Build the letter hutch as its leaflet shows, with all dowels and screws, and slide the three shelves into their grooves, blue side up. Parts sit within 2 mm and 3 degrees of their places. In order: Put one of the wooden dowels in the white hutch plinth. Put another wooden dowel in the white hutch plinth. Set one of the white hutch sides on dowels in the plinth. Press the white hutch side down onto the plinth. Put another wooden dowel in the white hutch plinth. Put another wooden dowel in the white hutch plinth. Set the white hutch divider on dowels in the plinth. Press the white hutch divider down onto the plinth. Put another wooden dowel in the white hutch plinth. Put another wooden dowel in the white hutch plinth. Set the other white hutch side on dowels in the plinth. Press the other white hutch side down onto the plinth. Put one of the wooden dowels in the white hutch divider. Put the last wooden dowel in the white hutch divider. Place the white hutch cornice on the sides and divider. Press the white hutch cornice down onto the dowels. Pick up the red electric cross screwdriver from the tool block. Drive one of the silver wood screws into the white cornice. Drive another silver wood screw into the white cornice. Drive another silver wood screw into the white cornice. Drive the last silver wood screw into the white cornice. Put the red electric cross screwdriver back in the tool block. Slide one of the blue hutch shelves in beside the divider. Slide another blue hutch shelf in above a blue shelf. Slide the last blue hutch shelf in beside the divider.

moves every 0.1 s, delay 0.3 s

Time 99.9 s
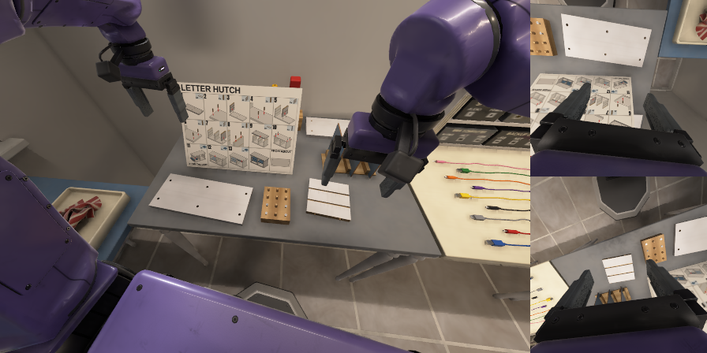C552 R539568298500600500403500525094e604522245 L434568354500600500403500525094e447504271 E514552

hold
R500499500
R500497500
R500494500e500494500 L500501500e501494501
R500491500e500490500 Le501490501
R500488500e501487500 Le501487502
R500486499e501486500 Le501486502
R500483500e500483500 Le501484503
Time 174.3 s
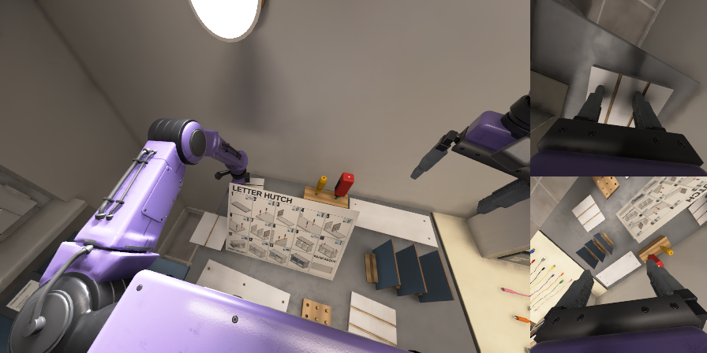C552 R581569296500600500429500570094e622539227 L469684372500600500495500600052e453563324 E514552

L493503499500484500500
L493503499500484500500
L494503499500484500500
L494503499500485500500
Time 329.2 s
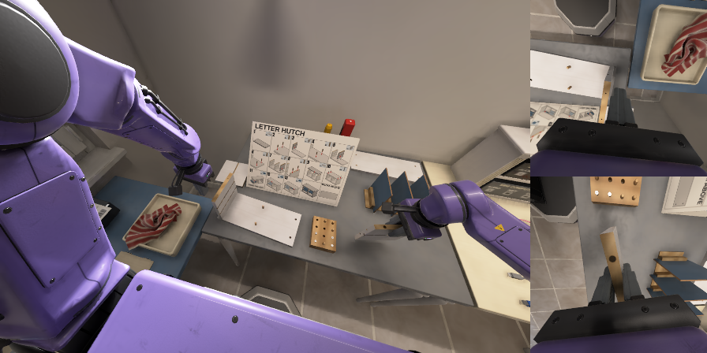C552 R594632302501600509501491600019e631581222 L448626332500600501407500536000e455507278 E514552

R458500513500481500500
R457500513501480500500e486509537
R458499514501480500500e484508538
R458500513500480500500e483506536
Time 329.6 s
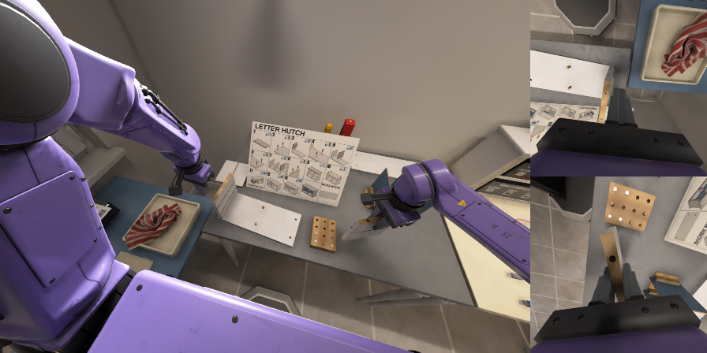C552 R578630307500600499478501598019e627587242 L448626332500600501407500536000e455507277 E514552

R457500512500480500500e481504536
R456500511500480500500
R456500512501480500500
R457500513501480501500
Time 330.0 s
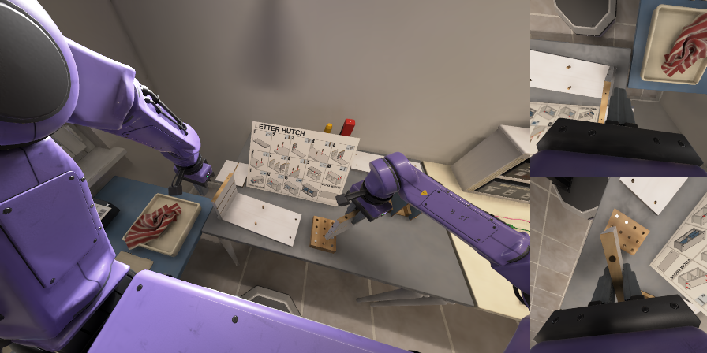C552 R563630312500600500453501589019e621589256 L448626332500600501407500536000e455507277 E514552

R457500513500480501500
R457500512500480501500
R457500512500480500500e469500530
R458499513501481500500
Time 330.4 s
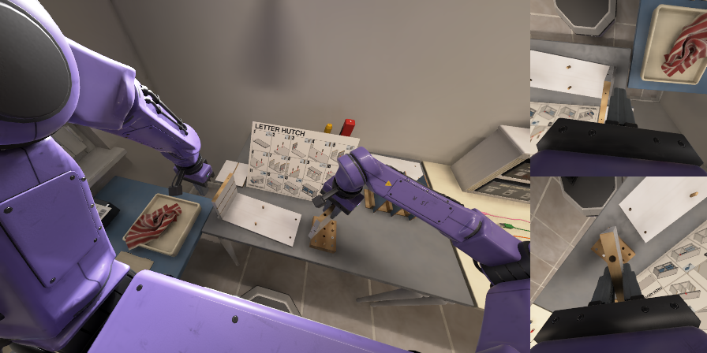C552 R546630316500600500432500574019e612589269 L448626332500600501407500536000e455507278 E514552

R458500512501481500500
R457501512501481501500
R457504511500485501500
R457505512500490501500
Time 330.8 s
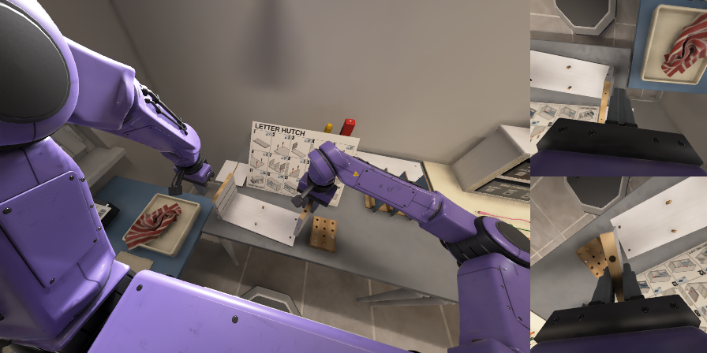C552 R531630321501600500416501554019e600587280 L448625332500600501407500536000e455507277 E514552

R459507511e462504516
R461507510501498500500e464506513
R469507508
R479505505
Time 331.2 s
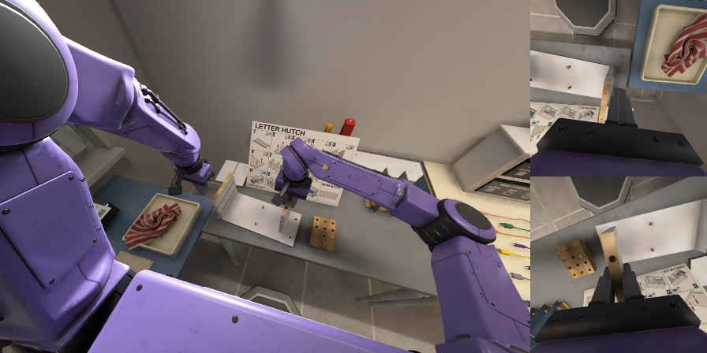C552 R515632326500600500408500538019e586587288 L448625332500600501407500536000e455507277 E514552

R490502503
hold
hold
hold
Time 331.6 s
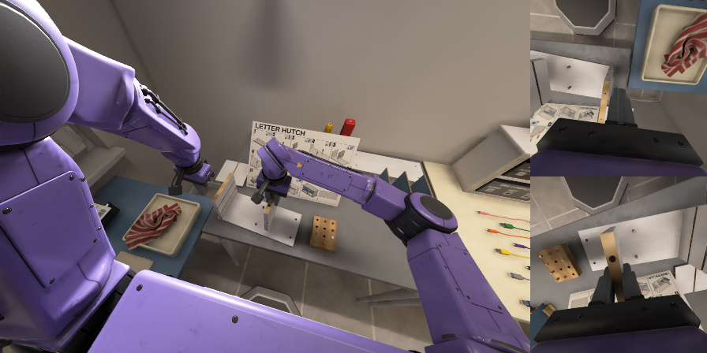C552 R504634329501600500407500537019e578588290 L448626332500600501407500536000e455507277 E514552

hold
R497500501
R493501502
R487504503
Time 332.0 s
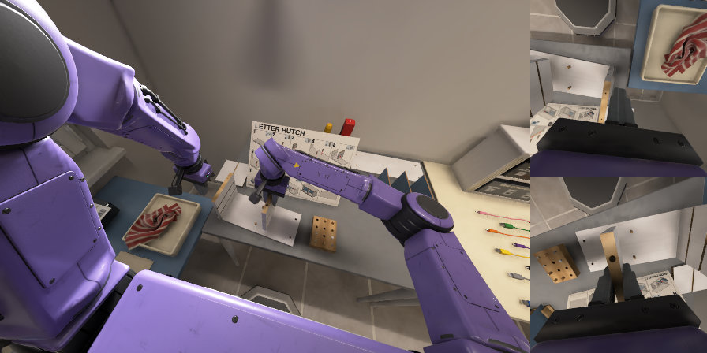C552 R504635329500600500407500537019e578588290 L448626332500600501407500536000e455507277 E514552

R482506505500500501500
R479508506
R480508506
R485507505
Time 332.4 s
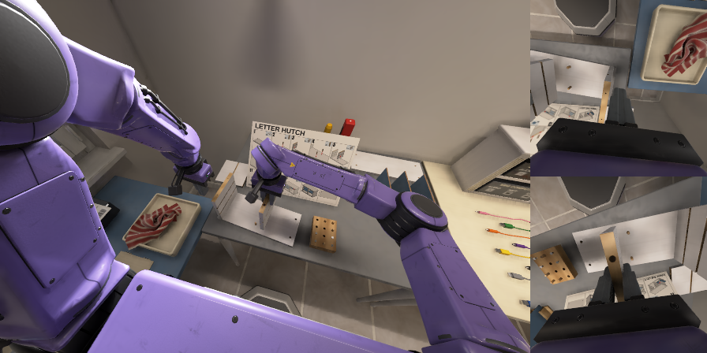C552 R500636330500600500407500538019e574589291 L448626332500600501407500536000e455507277 E514552

R490506503
hold
R498501500
hold
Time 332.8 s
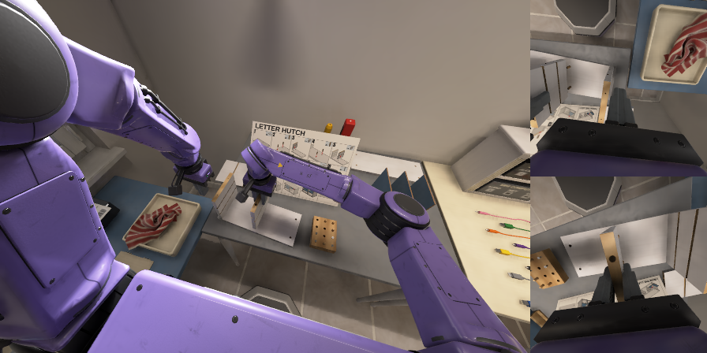C552 R494639332500600500407500538019e568590292 L448626332500600501407500536000e455507277 E514552

hold
hold
R500499499
R499499498
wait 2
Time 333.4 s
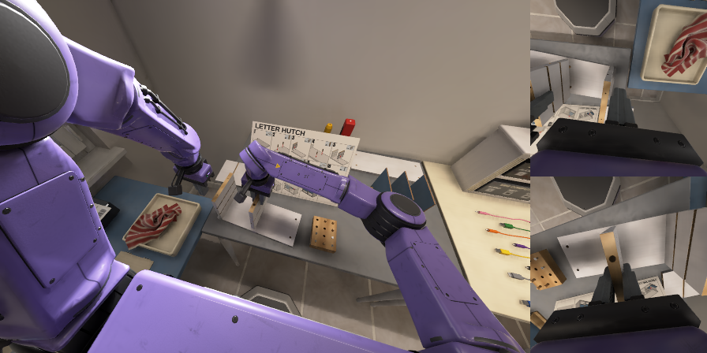C552 R493640332499600500407499537019e567590292 L448626332500600501407500536000e455507277 E514552

hold
R500500500
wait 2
R501500499
R501501499
hold
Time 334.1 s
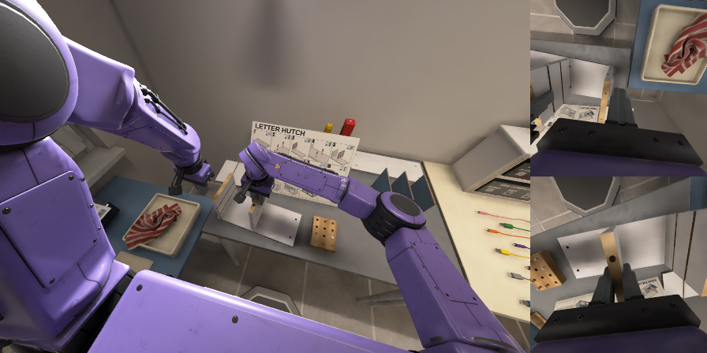C552 R493640332499600500407499538019e567590292 L448626332500600501407500536000e455507277 E514552

R500501500
hold
R500501500
R500501500
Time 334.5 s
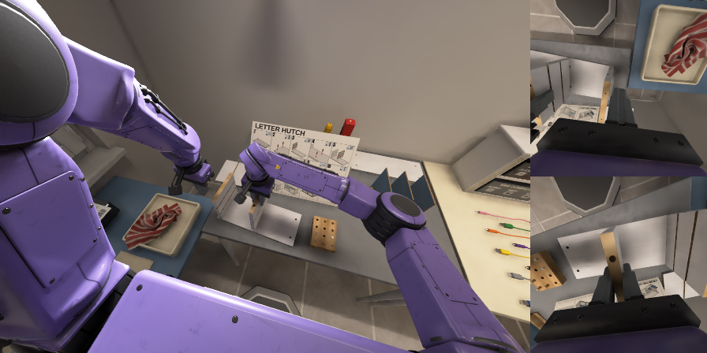C552 R493640332499600500407499538019e567591292 L448626332500600501407500536000e455507277 E514552

hold
R500501500
R500502499
hold
R501503499
R501504500
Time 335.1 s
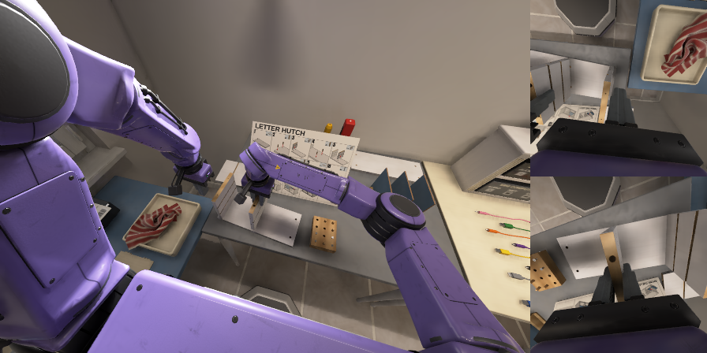C552 R493641332499600500407499537019e567591292 L448626332500600501407500536000e455507277 E514552

hold
R500504500
R500505500
hold
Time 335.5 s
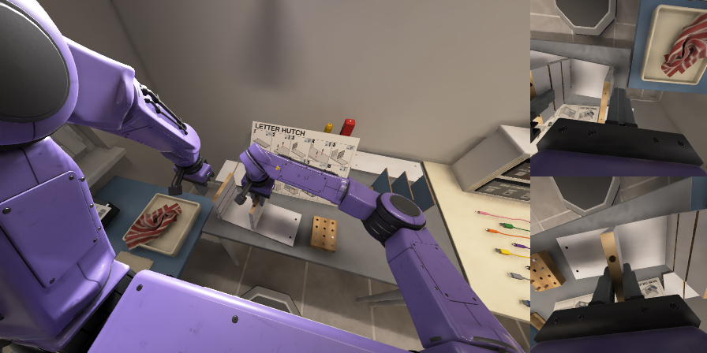C552 R493641332499600501407499537019e567591292 L448626332500600501407500536000e455507278 E514552

R500505500
R500500500
hold
hold
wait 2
